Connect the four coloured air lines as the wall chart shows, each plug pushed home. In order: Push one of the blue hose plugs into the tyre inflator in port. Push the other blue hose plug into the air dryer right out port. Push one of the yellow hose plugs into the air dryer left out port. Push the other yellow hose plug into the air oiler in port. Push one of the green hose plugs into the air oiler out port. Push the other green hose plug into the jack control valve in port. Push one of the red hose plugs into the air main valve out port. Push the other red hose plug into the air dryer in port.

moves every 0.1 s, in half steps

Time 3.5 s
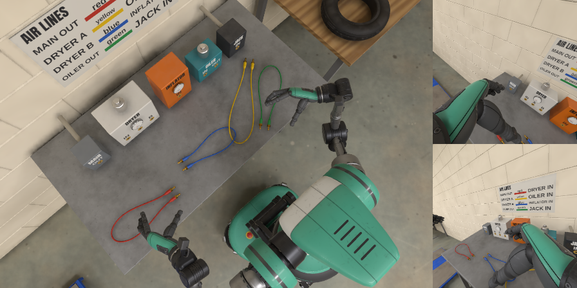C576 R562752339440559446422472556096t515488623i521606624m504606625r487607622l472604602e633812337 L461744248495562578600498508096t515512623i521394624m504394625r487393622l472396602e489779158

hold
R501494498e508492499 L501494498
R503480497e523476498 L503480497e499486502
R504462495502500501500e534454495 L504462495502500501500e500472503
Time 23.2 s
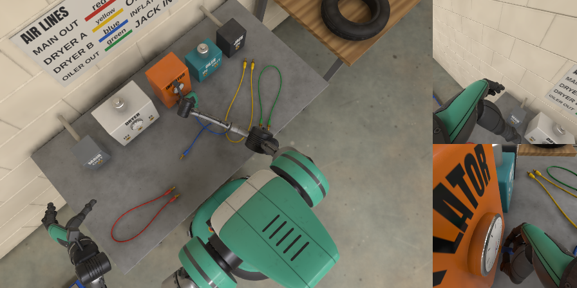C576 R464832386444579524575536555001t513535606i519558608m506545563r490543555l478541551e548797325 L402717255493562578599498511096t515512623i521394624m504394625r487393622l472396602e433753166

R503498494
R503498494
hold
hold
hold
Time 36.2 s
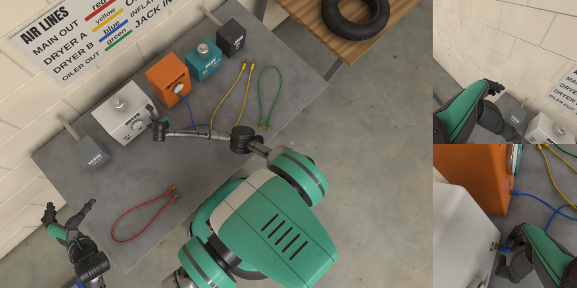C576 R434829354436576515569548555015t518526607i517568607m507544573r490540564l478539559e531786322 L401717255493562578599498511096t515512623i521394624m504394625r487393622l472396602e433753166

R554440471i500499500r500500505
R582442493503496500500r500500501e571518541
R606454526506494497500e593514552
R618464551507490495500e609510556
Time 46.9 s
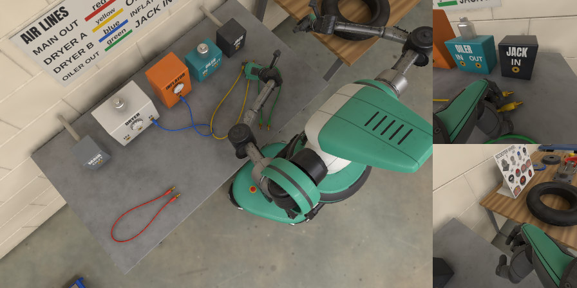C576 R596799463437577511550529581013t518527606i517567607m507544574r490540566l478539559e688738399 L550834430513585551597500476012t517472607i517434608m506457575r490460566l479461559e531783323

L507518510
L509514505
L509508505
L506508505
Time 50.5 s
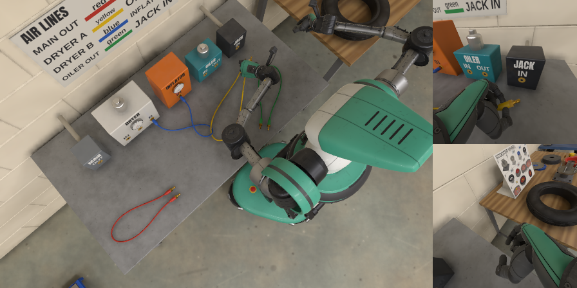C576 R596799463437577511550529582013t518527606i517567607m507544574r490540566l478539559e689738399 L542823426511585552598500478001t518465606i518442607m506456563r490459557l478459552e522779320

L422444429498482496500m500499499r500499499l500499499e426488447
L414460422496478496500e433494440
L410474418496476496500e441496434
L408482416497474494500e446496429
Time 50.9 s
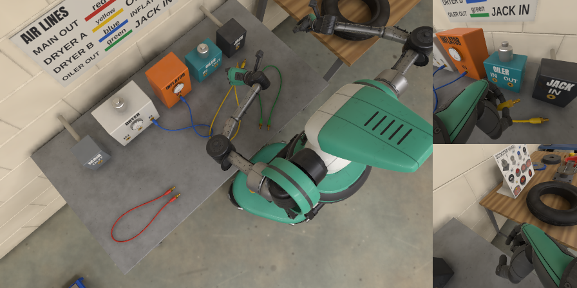C576 R596799463437577511550529581013t518527606i517567607m507544574r490540566l478539559e688738399 L525814411507585552600497492001t518465606i518442607m506455562r490458556l478458551e508777308

L408488414497474494500e451496426
L408492414497474494500e457498426
L407492415497474494500e462494423
L407496415497474494500e468492423
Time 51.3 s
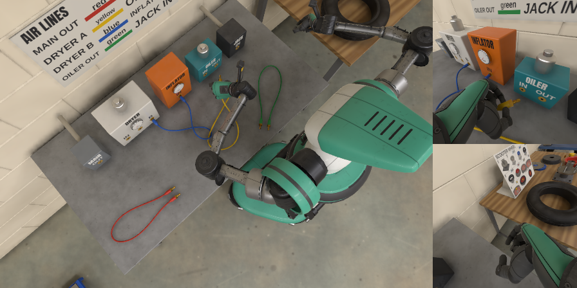C576 R596799462437577511550529582013t518527606i517567607m507544574r490540566l478539559e689738399 L506812393501586552599493511001t519465606i518442607m506455562r490458556l478458551e499776292

L407496415497474494500e471488423
L410498415497474494500e475488421
L410498415500474494500e479486423
L408500416500474494500e484482424
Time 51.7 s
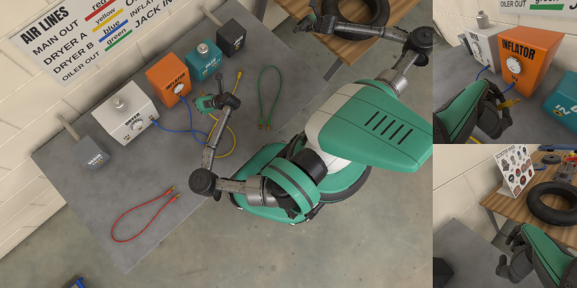C576 R596799463437577511550529582013t518527606i517567607m507544574r490540566l478539559e689738399 L487811375495586551595489529001t519465606i518442607m506455562r490458556l478458551e493774276

L408500416500474494500e488480425
L408500416498474496500e492480429
L408502416498474496500e495478432
L407504418500474494500e498478438
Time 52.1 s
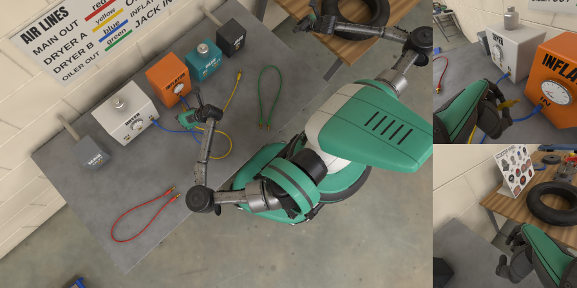C576 R596799462437577511550529582013t518527606i517567607m507544574r490540566l478539559e688738399 L468812358489586549588486546001t519465606i518442607m506455562r490458556l478458551e492769261

L406506419500474494500e501478443
L404508421501474496500e503478450
L403512422501476496500
L404518426500480497500
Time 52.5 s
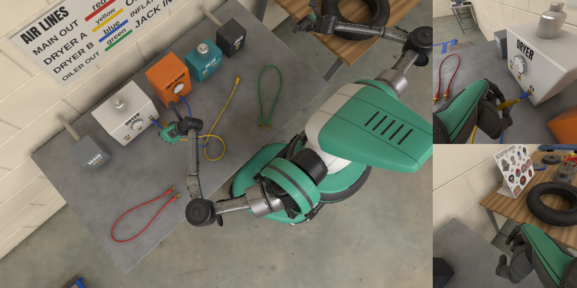C576 R596799462437577511550529582013t518527606i517567607m507544574r490540566l478539559e689738399 L448813341483586547577482561001t519465606i518442607m506455562r490458556l478458551e492765250

L409532439500484497500
L417544457501488499500
L436554483500494500500
L458556507499496501500
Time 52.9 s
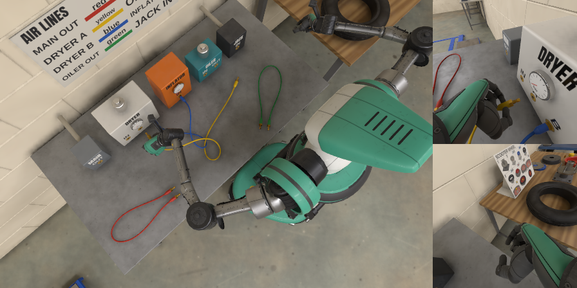C576 R596799462437577511550529581013t518527606i517567607m507544574r490540566l478539559e688738399 L431822332481587546572480567001t519465606i518442607m506455562r490458556l478458551e493766249

L477550519
L486538517
L493520510
hold
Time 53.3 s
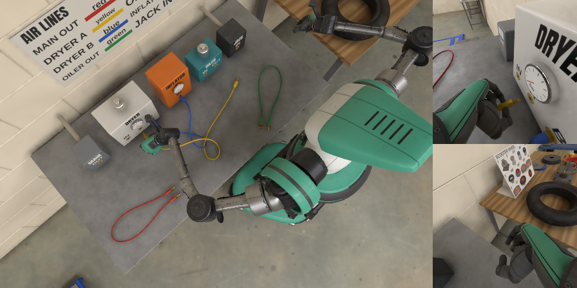C576 R596799463437577511550529581013t518527606i517567607m507544574r490540566l478539559e688738399 L427830335480587546571480568001t519465606i518442607m506455562r490458556l478458551e493770255

hold
hold
hold
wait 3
L497500509497498497500
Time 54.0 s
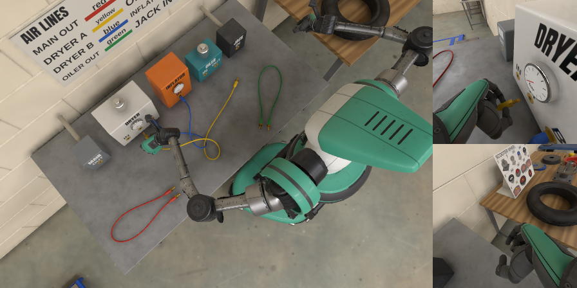C576 R596799462437577511550529581013t518527606i517567607m507544574r490540566l478539559e688738399 L427830335480587546571481568001t519465606i518442607m506455562r490458556l478458551e493770255

L495500517494496495500
L489500523493496493500e493498543
L485500522494498495500
L485498519496498496500
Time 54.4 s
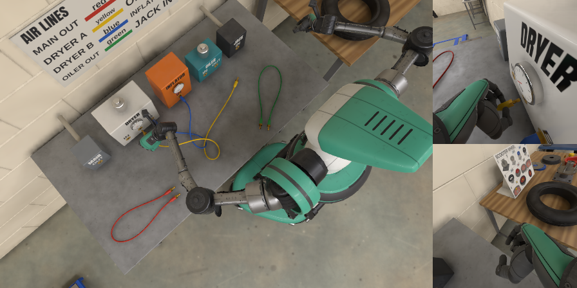C576 R596799463437577511550529581013t518527606i517567607m507544574r490540566l478539559e688738399 L425831339483589542568481570001t519465606i518442607m506455562r490458556l478458551e492770262

L489498514
L490496510
L490496507501500501500
L490494507
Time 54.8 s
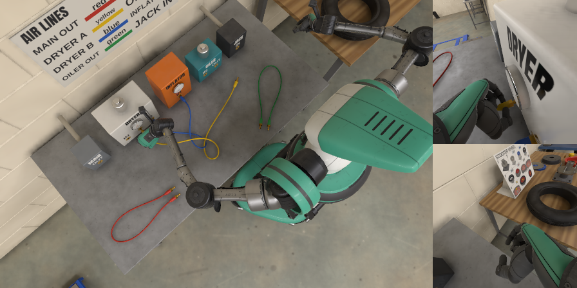C576 R596799462437577511550529581013t518527606i517567607m507544574r490540566l478539559e688738399 L423830341483590541568480571001t519465606i518442608m506455562r490458556l478458551e492771266

L492494509503500503500
L493494507
Lt502477485i505523484r500499500
hold
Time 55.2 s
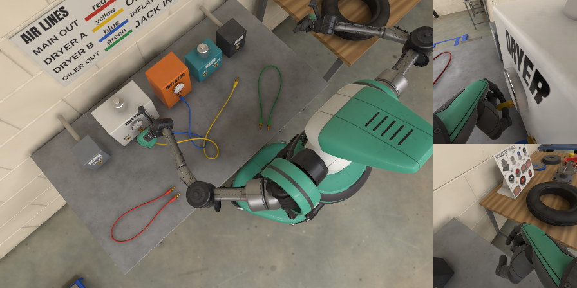C576 R596799462437577511550529582013t518527606i517567607m507544574r490540566l478539559e688738399 L422830341483589541568480571001t517465606i518442608m506455562r490458556l478458551e492771267

hold
L495496511507498507500
L491496519513498512500
L488496522513498512500
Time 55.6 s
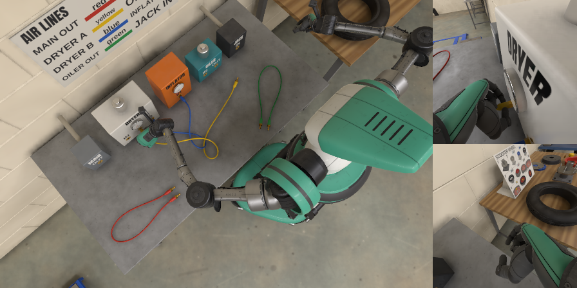C576 R596799462437577511550529582013t518527606i517567607m507544574r490540566l478539559e688738399 L421830343478587544568480571001t516465606i518442608m506455562r490457556l478458551e492771267

L488494522509500508500
L485494524506500505500t506477484
L484494526
L485494524
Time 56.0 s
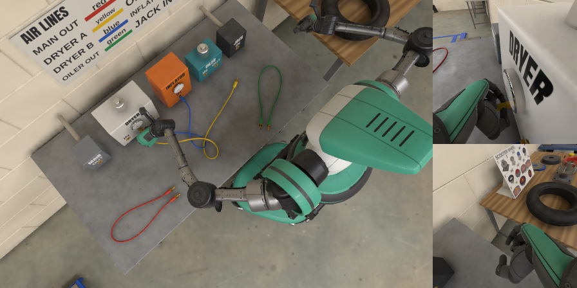C576 R596799462437577511550529582013t518527606i517567607m507544574r490540566l478539559e688738399 L420830344474585547567481572001t513464605i518442608m506455562r490457556l478458551e492772268

L486494520
L492494514
L499494510
L503494503
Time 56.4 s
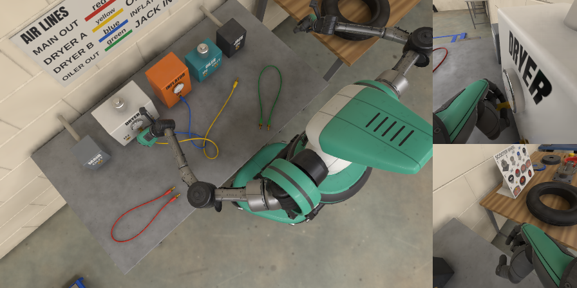C576 R596799462437577511550529582013t518527606i517567607m507544574r490540566l478539559e689738399 L420830344474584547567481571001t514464606i518442608m506455562r490457556l478458551e492772267

L506496500
L506496500
hold
hold
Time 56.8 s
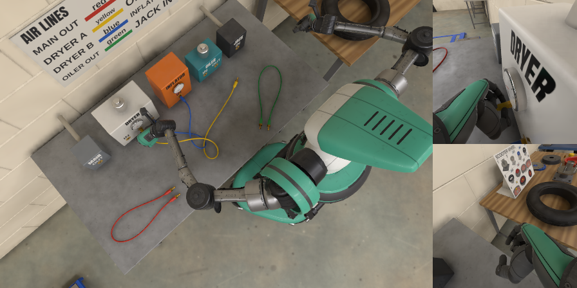C576 R596799463437577511550529581013t518527606i517567607m507544574r490540566l478539559e689738399 L421830344474584548568480571001t516465606i518442609m506455562r490457556l478458551e492772265

hold
hold
L495494514
L491494524
L491494524
